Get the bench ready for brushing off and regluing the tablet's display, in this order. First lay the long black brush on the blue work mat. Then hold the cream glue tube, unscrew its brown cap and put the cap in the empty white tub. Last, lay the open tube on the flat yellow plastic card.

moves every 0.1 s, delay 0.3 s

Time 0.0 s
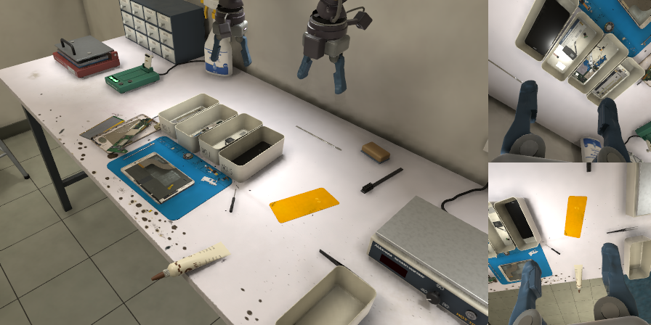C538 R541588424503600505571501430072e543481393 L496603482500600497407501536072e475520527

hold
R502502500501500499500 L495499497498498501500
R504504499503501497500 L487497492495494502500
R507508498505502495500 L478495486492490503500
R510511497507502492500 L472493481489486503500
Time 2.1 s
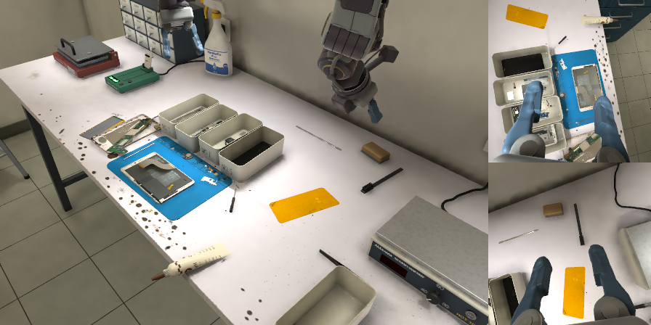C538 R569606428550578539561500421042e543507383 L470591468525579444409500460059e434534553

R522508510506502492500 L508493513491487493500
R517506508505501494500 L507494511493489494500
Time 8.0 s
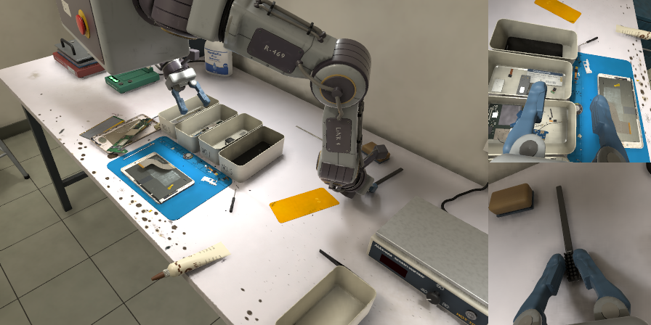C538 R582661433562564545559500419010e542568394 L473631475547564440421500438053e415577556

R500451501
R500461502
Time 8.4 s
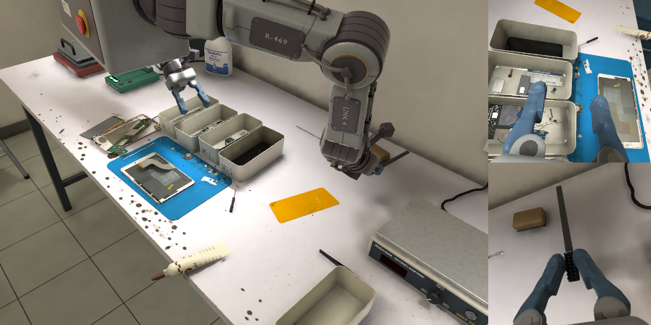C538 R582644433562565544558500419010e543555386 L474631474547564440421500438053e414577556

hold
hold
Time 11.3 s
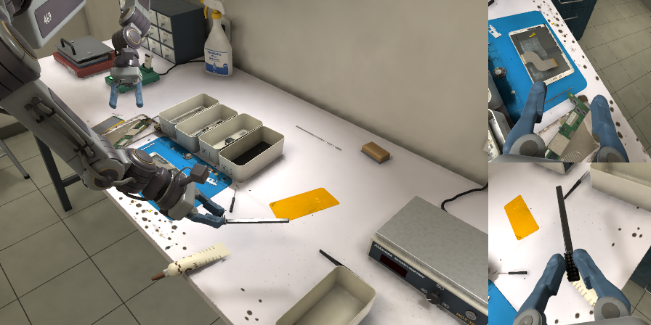C538 R491637384576565504506500400010e429548361 L427631477505564424400500494053e425577578

R456516552501477499500
R456518551501478499500
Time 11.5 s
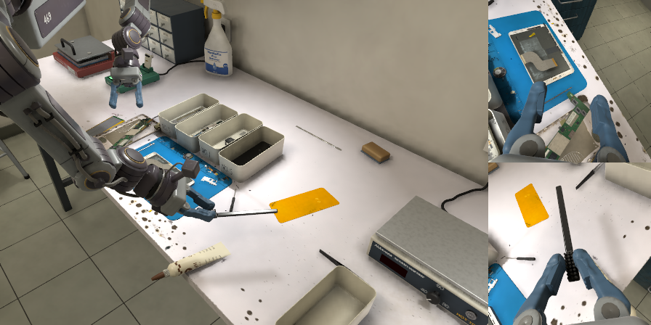C538 R485639392575565512516500401010e430551361 L427631477505564424400500494053e425577578

R459521547501480500500
R470523535501485500500
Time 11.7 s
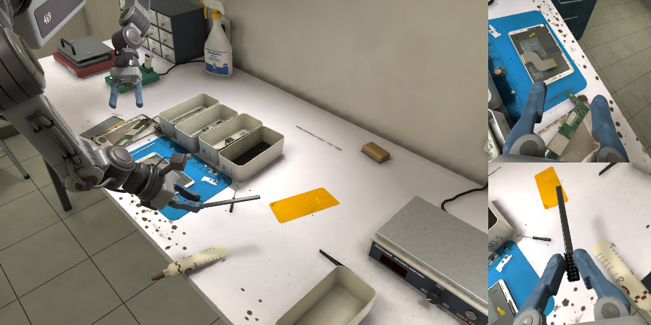C538 R479641398573565520527499404010e430552362 L427631477505564424400500494053e425577578

R482523521501490500500
R492517509
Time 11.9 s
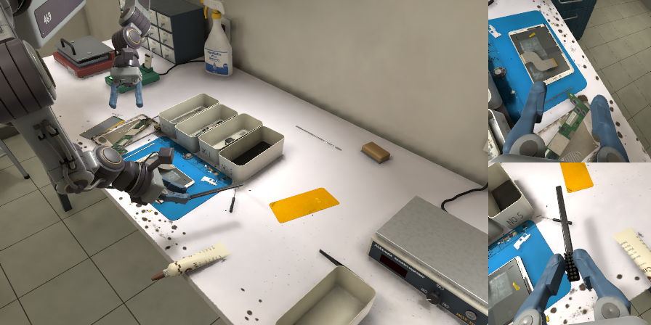C538 R469645410569564532542500409010e433559365 L427631477505564424400500494053e425577578

R497508503500498500500
R499502501
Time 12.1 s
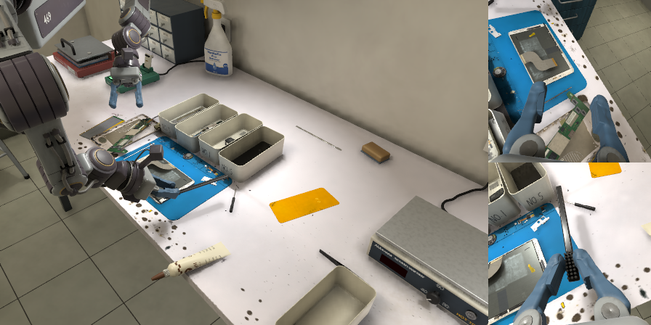C538 R464649416566564538550500414010e435564368 L427631477505564424400500494053e425577578

hold
hold
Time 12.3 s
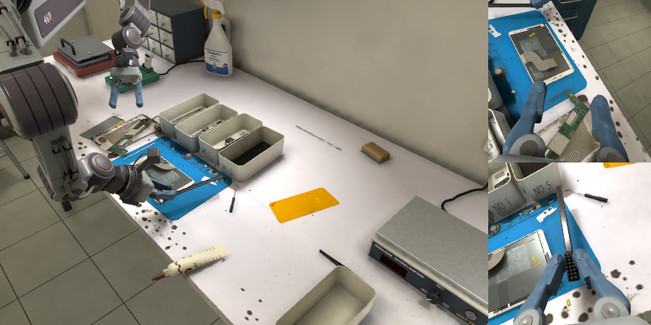C538 R463652417565564540552500415010e435566369 L427631477505564424400500494053e425577578

R500510500
R500519500
R499523501
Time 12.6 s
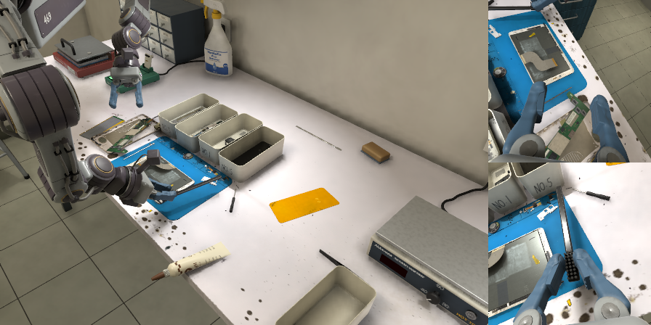C538 R463652417565564540553500415010e435566369 L427631477505564424400500494053e425577578

R499520501499499500500
R499513500
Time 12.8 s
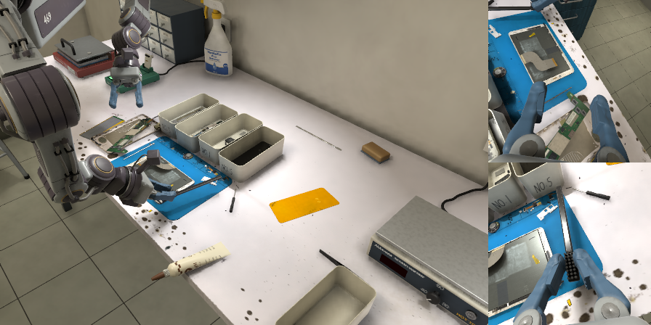C538 R463653417565564540553500415010e435567369 L427631477505564424400500494053e425577578

hold
hold
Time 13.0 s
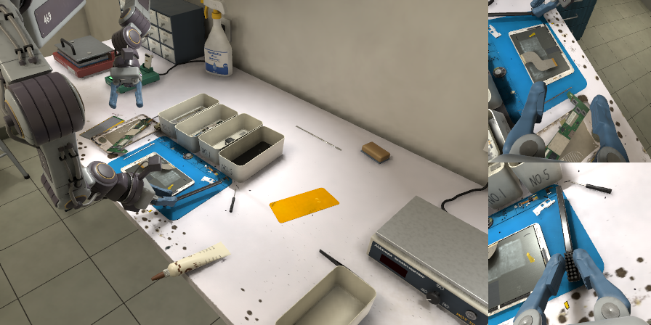C538 R462659418565564541553500415010e435572372 L427631477505564424400500494053e425577578

hold
R500500500500501501500
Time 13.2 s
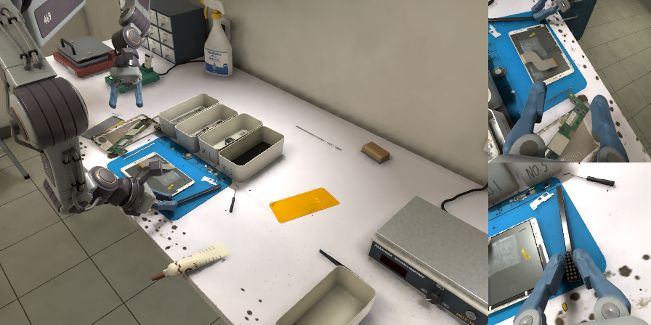C538 R462661418565564541553500415010e435573373 L427631477505564424400500494053e425577578

R500500500501501501511
hold
hold
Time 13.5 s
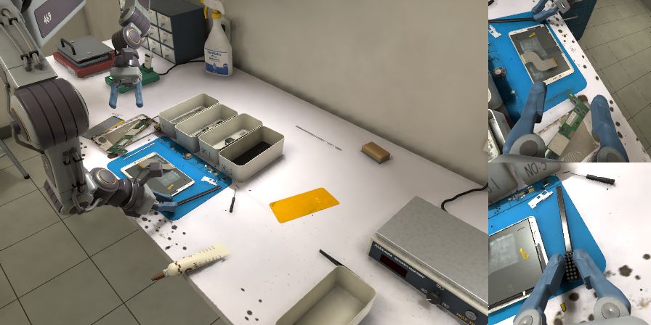C538 R462661417565564541553500415010e435573373 L427631477505564424400500494053e425577578

hold
hold
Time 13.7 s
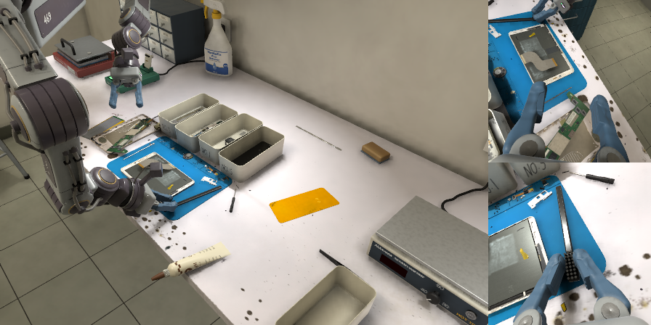C538 R462661417565565540553500415010e435573373 L427631477505564424400500494053e425577578

hold
R500497500
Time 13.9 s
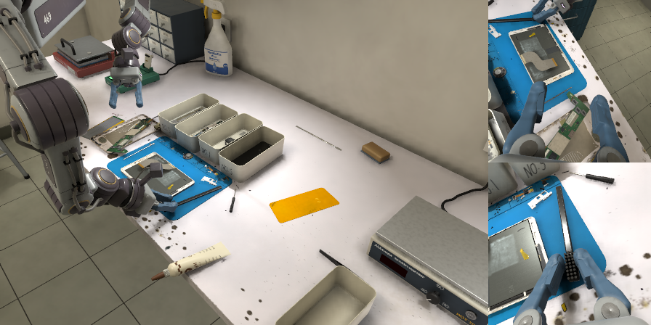C538 R462661417565565541553501415014e435573373 L427631477505564424400500494053e425577578

R501484500
R502469500500499499500
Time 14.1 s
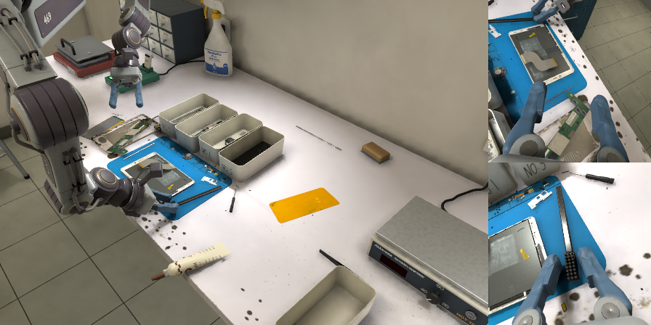C538 R462661417565565541553501415021e435573373 L427631477505564424400500494053e425577578

R508453499501496498500
R513443499502492498504
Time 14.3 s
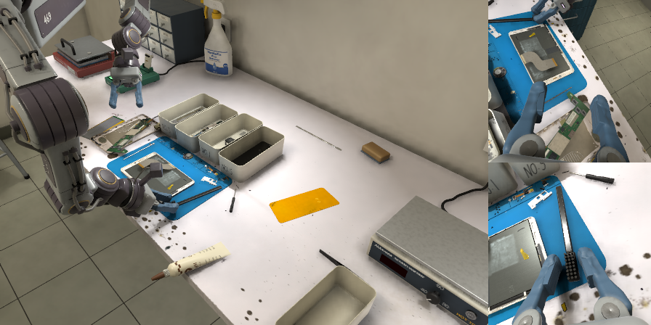C538 R462661417565565541553501415021e435573373 L427631477505564424400500494053e425577578

R519440499503489497500
R521443499503487497500
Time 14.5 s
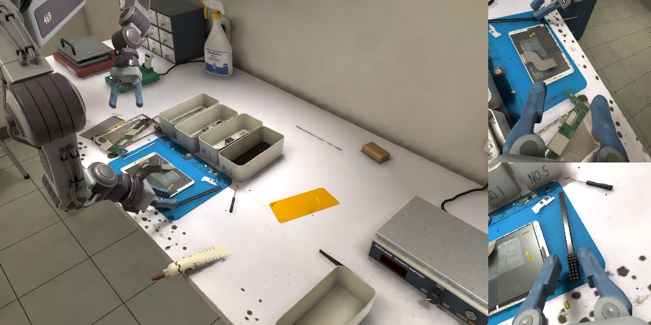C538 R463654417565564541553500415021e435565369 L427631477505564423400500494053e425577578

R519454500503487497500
R515466500502490498500
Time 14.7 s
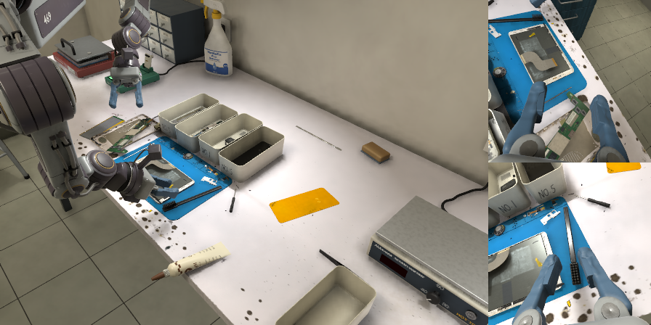C538 R465644417563563545558500418023e434554364 L427631477505564423400500494053e425577578

R509480500502494498500
R505491500501497499500
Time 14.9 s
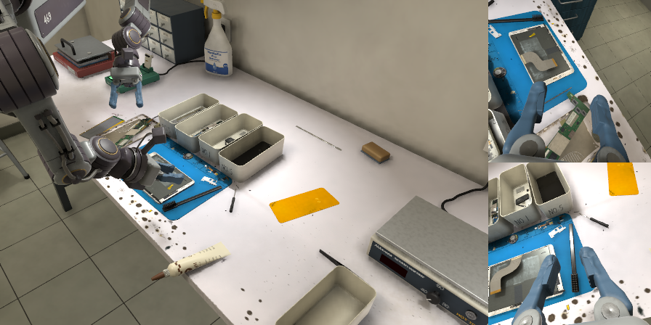C538 R468636417562562549562500422025e433550363 L427631477505564423400500494053e425577578

hold
hold
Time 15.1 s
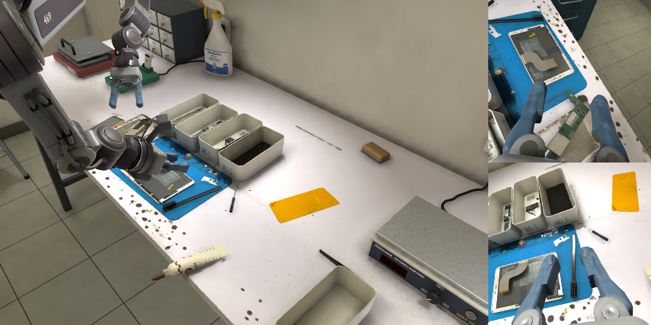C538 R471629417559560554568500426025e431543362 L427631477505564423400500494053e425577578

hold
hold
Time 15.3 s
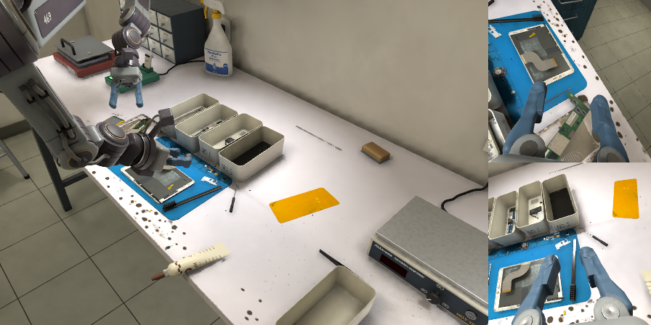C538 R472627417558559556569500428025e431541362 L427631477505564423400500494053e425577578

hold
hold
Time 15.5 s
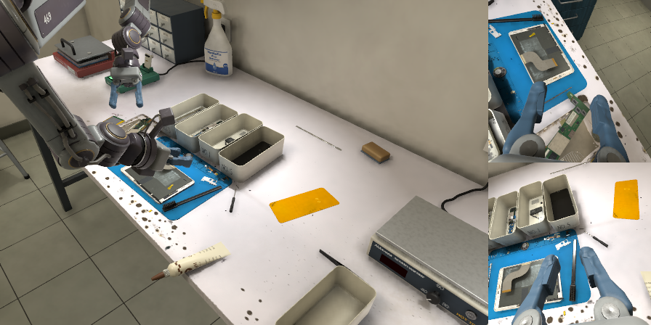C538 R472627417558559556570500428025e431541362 L427631477505564424400500494053e425577578

hold
R501500500
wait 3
B501500500
B506499494
B515498483
B525497471
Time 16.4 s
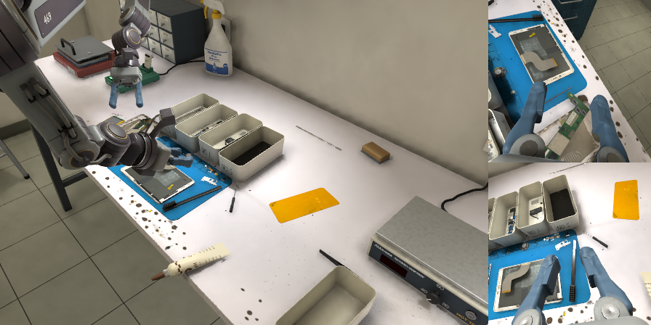C538 R472627417558559556570500428025e431541362 L427631477505564424400500494053e425577578

B535495459
B544493449
